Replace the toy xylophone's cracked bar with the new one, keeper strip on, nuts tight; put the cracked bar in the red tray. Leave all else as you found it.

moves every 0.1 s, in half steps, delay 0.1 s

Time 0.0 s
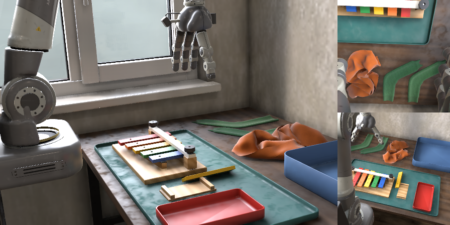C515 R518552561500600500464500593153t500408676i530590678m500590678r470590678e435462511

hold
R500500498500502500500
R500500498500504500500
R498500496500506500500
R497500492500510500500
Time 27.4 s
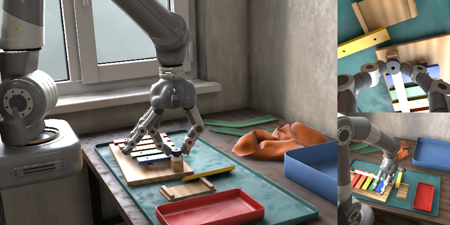C515 R499592502500600500400500499021t500476676i530617664m500520678r470618663e424459501

Ri500492506r500492506
Rt500519493i500492505r500494504
Ri500493505r500498501
hold
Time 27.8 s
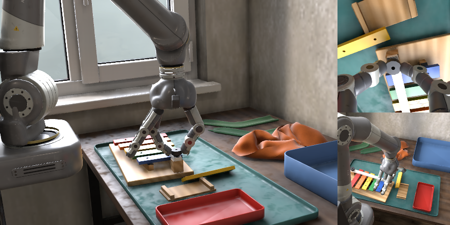C515 R499592502500600500400500499021t500476675i530607671m500520678r470606672e424459501

R502500502i500497502
R504500502i500501499
R508500505
R512500507t500518493i500501499m500471487r500505497
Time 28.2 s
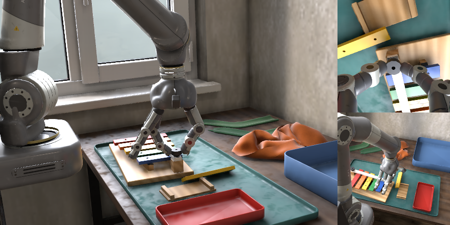C515 R500592502500600500400500499021t500477675i530606671m500521678r470603673e425459501

R515500509i500497502
R517498509
R517500509
R515500509
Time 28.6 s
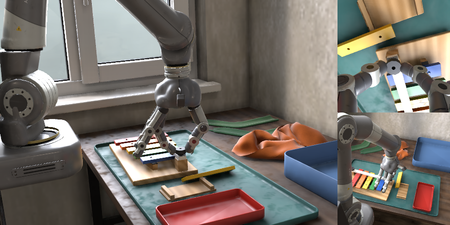C515 R503592504500600500400500499021t500477675i530604673m500521678r470608670e428460501

R516500507i500501499
R516500507
R516500507
R514500507i500498501
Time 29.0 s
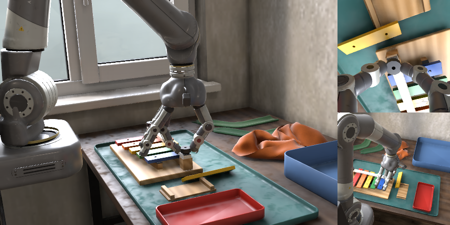C515 R506592506500600500400500499021t500477675i530604672m500521678r470608670e431460501

R510500505
R506500502i500496502
hold
hold
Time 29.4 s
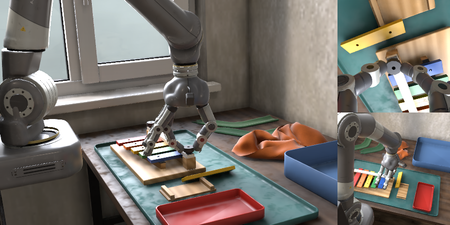C515 R507592506500600500400500499021t500477675i530601674m500521678r470608670e432460501

R502500500500490500500i500497501
R502500500500478500500
R502500500500460498500i500497501
R502500500500444498500i500496501
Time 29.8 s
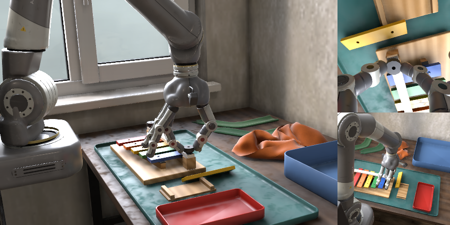C515 R507592506500600500402500482021t500477675i530598675m500521678r470608670e432460501

R502500500500434500500
R502500500500430500500
R502500500500430500500
R502500500500430498500
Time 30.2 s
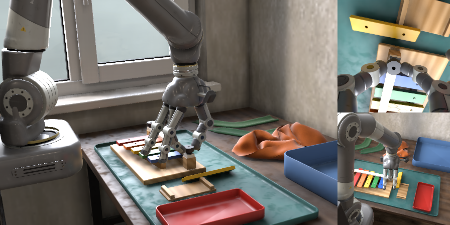C515 R507592506500600500419500441021t500477675i530594676m500521678r470608670e432460501

R502500500500432498500
R502500500500438500500
R502500500500452500500
R502500500500468500500
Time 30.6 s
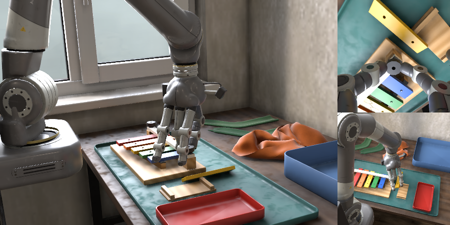C515 R507592506500600500458500409021t500477675i530594676m500521678r470608670e432460500

hold
R502500500502496500500
hold
hold
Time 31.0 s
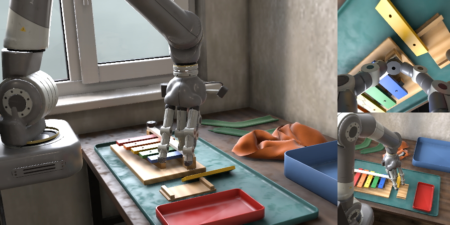C515 R507592506500600500464500407021t500477675i530594676m500521678r470608670e432460500

R500500502500494500500
R500500502500486500500
R502500502500476498500
R502500502500464498500
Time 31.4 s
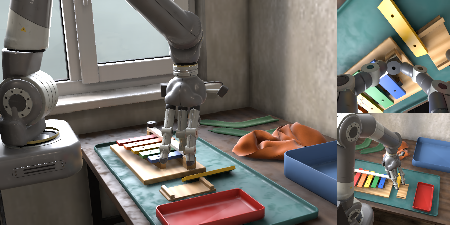C515 R507592506500600500474500403021t500477675i530594676m500521678r470608670e432460500

R502500502500450500500
R500500500500440500500
R500500500500432500500
R500500500500424500500
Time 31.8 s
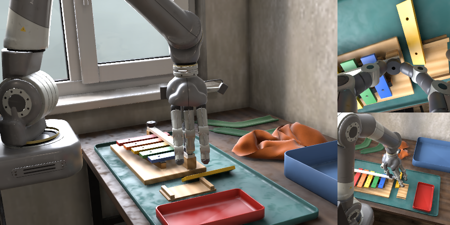C515 R507592506500600500510500401021t500477675i530594676m500521678r470608670e431460500

R500500500500422500500
R500500500500424500500
R500500500500424502500
R500498500500424502500
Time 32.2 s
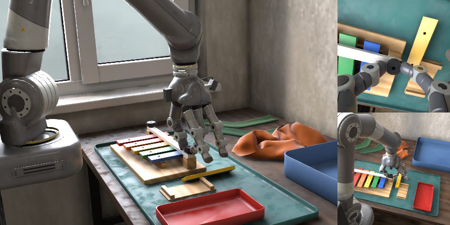C515 R507592506500600500570500428021t500477675i530594676m500520678r470608670e432460500

R498498500502424500500
R498498500502424500500
R500498500500424500500
R500498500500424500500
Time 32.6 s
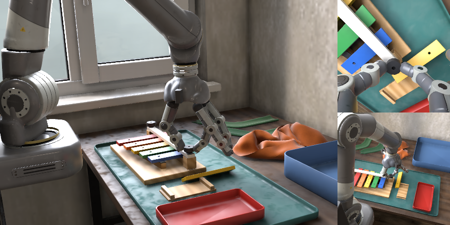C515 R508592506500600500596500472021t500477675i530594676m500521678r470608670e431460500

R500498500500424500500
R500500500500424500500
R500498500500430500500
R500498500500436502500
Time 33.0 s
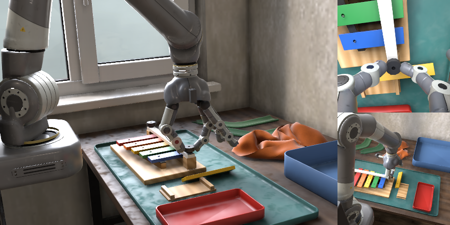C515 R508592506500600500594500535021t500477675i530594676m500521678r470608670e431460499

R500498500500446502500
R500498500500458500500
R500498500500474500500
R500498500500484500500
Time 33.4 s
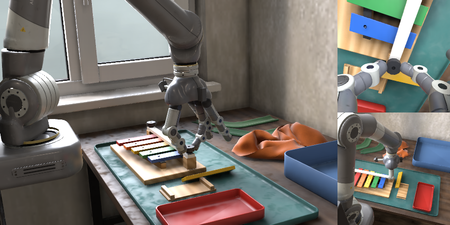C515 R508592506500600500578500562021t500477675i530594676m500521678r470608670e432460499

hold
hold
hold
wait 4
R500496500498492500500
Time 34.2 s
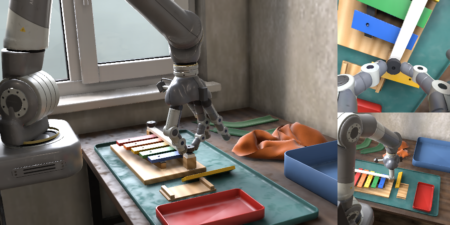C515 R508592506500600500575500566021t500477675i530594676m500520678r470608670e432460499

R500496500498482500500
R500498500500468500500
R500498498500454500500
R500498500500440500500
